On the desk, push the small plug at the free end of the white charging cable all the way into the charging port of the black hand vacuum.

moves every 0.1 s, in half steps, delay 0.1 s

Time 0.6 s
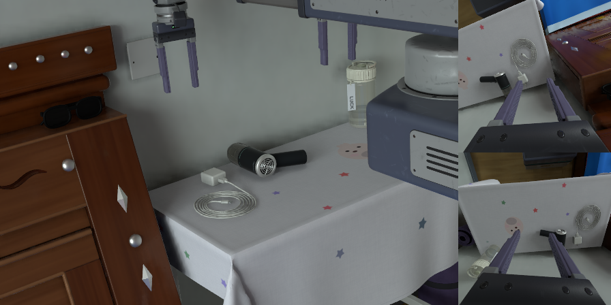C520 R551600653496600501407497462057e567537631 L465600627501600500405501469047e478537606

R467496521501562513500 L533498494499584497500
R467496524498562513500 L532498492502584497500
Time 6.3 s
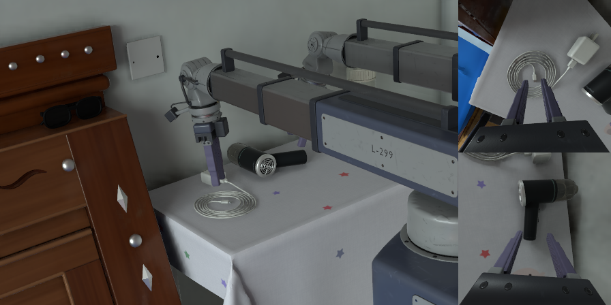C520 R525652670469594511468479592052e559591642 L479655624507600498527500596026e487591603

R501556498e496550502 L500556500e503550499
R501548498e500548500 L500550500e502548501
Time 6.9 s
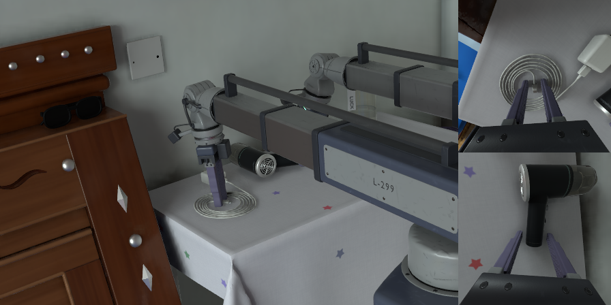C520 R526663670468594511468478592052e559604642 L479667624507600498527500596026e487604603

hold
hold
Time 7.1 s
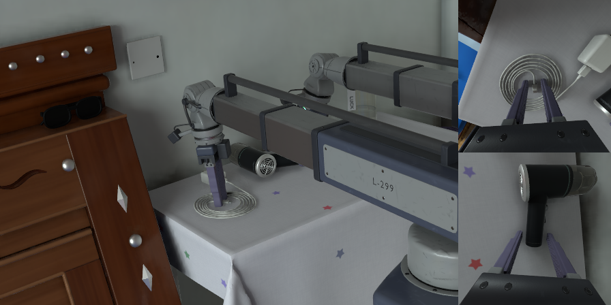C520 R525663670468594511468478592052e559604642 L479666624507600498527500596026e487604603

hold
hold
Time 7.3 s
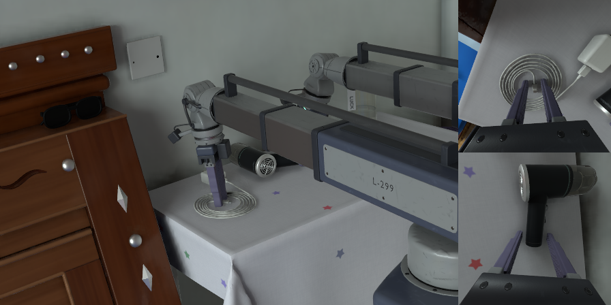C520 R525663670468594511468478592052e559604642 L479666624507600498527500596026e487604603

hold
hold
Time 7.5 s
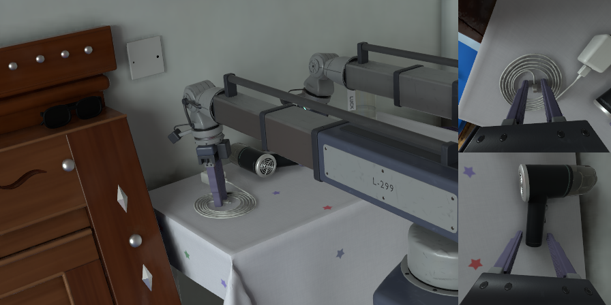C520 R525663670468594511468478592052e559604642 L479666624507600498527500596026e487604603

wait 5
R500498500500500500497 L503498499
L504498498
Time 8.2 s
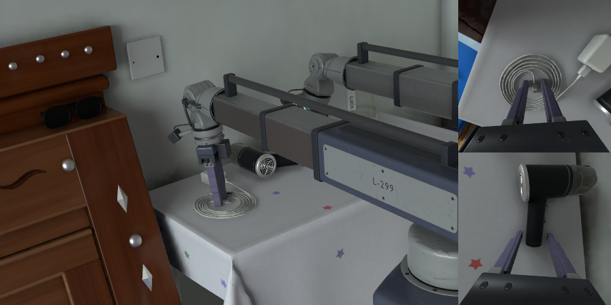C520 R525663670468594511468478592052e559604642 L479666624507600498527500596026e487604603

hold
L502498497500500500497
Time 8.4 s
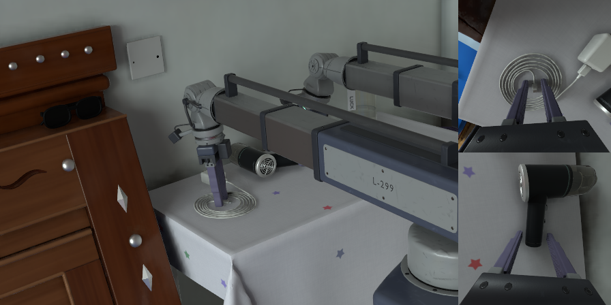C520 R525663671469594511468479592049e559604643 L479666623507600498527500596026e488604603

R501496498500500500497 L501498498
hold
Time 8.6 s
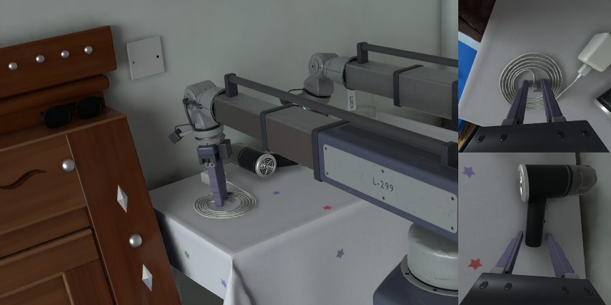C520 R525663671469594511468479592046e559604643 L479666623507600498527500596026e488604603

R501496498500500500497
L500498500500500500497
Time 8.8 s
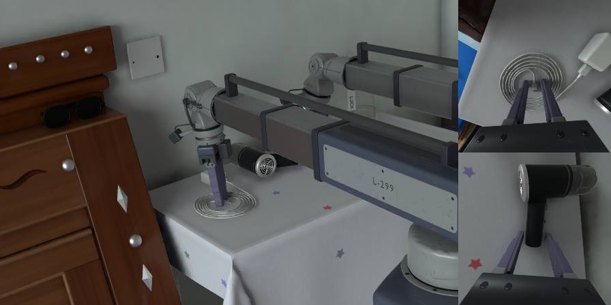C520 R525663671469594511468479592043e559604643 L479666623507600498527500596023e488604603

R501496498500500500497 L500498500500500500497
hold
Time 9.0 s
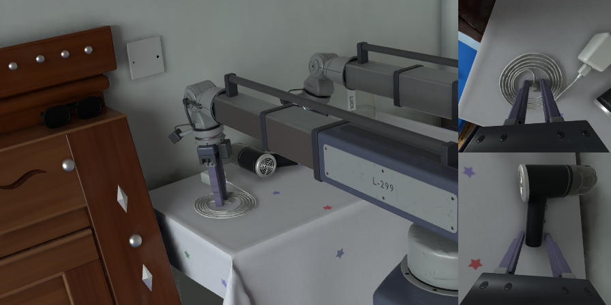C520 R525663670469594511468479592040e559604643 L479666623507600498527500596020e488604603

R500498500500500500497 L501498498500500500497
hold
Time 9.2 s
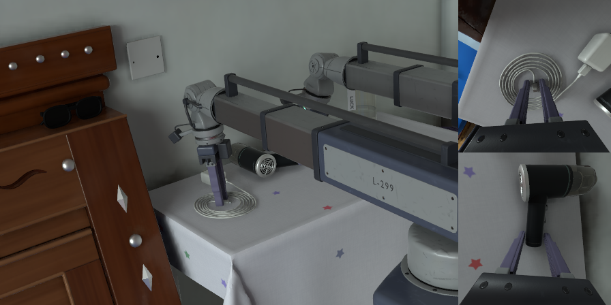C520 R525663670469594511468479592037e559604643 L479666623507600498527500596017e488604603

R501498498500500500497 L501498498500500500497
hold
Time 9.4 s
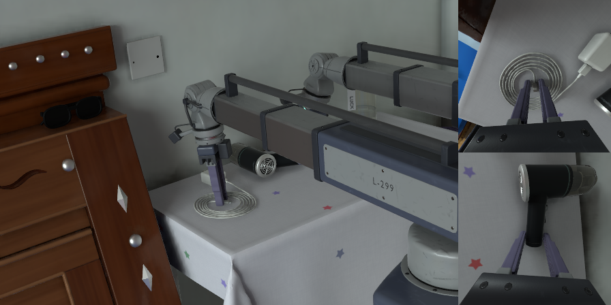C520 R525663671469594511468479592036e559604643 L479666623507600498527500596014e488604603

R501498498500500500497 L500498500500500500497
hold
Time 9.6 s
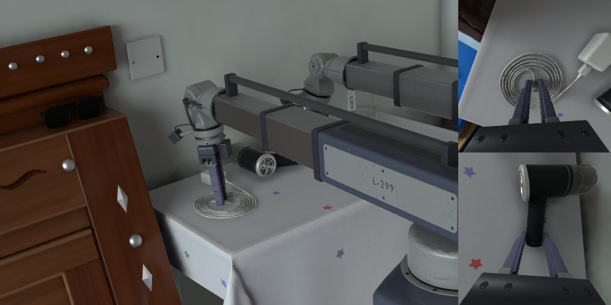C520 R525663670469594511468479592035e559604643 L479666623507600498527500596011e488604603

L500498500500500500497
L501498498
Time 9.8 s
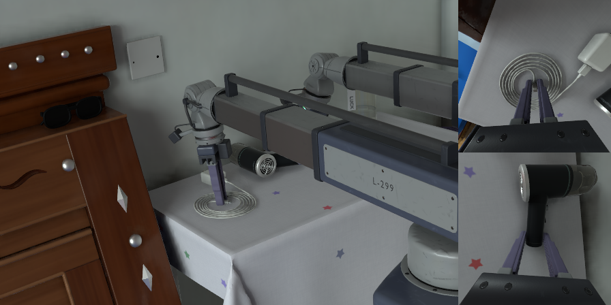C520 R525663670469594511468479593035e559604643 L479666624507600498527500596011e488604603

hold
hold
hold
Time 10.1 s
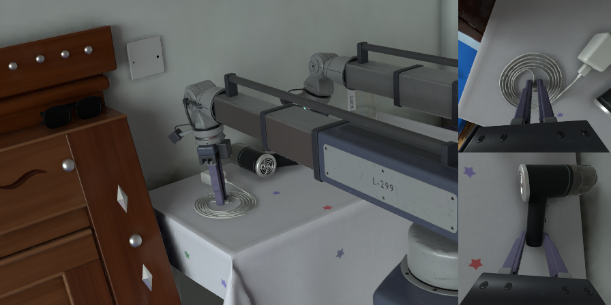C520 R525663670469594511468479593035e559604643 L479666623507600498527500596010e488604603

hold
hold
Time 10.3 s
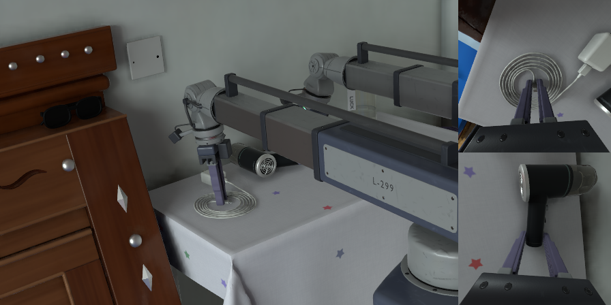C520 R525663670469594511468479593035e559604643 L479666623507600498527500596010e488604603

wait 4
L501498498
hold
hold
hold
R500492500 L501494498
R500480500e501482498 L501480498e501482498
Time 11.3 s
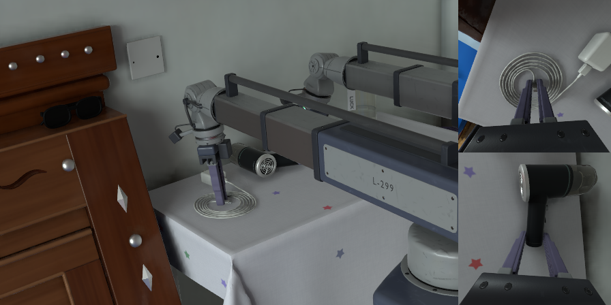C520 R525663670469594511468479592035e559604643 L479666623507600498527500596010e488604603

R500462500e501466498 L501464498e501466498
R501452498e501456498 L501454498e501456498
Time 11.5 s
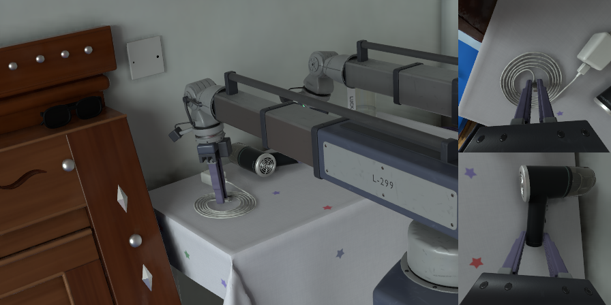C520 R525661671469594511468479592035e559603643 L479665623507600498527500596010e488603603

R501454498e504460498 L500456500e501460498
R501470498e503474499 L500472500e500474500
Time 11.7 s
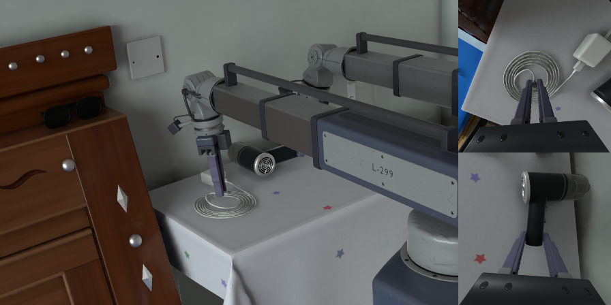C520 R525657670469594511468479592035e559598643 L479660623507600498527500596010e488598603

hold
R500494500501502503497
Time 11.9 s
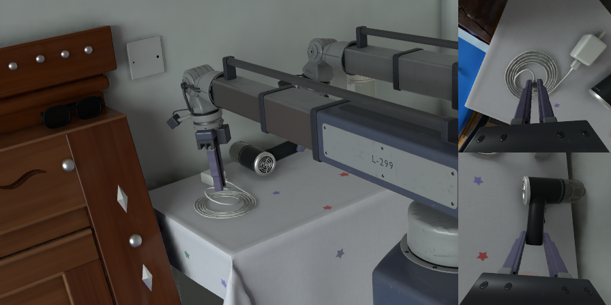C520 R525654670469594511468479592035e559595643 L479658623507600498527500596010e488595603

hold
R501496498 L501498498
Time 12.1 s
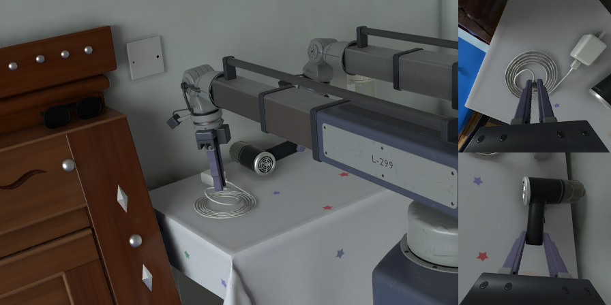C520 R525654671468594511469478593035e559595642 L479658623507600498527500596010e488595603

hold
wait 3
R501496498500500500490 L501498498502500501495
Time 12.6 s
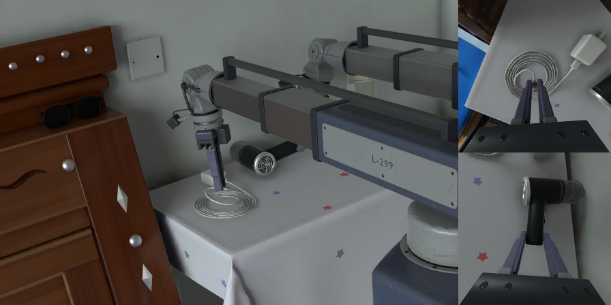C520 R525654670468594511469478593035e559595642 L479658623507600498527500596010e488595603

R500496500499498502500
R500494500498498506500 L501498498500500500500
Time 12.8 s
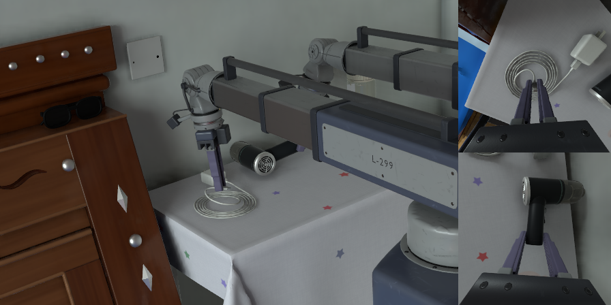C520 R525654670468594511469478593035e559595642 L479658623507600498527500596010e488595603

R501490498496496509500
R502488497497492512500
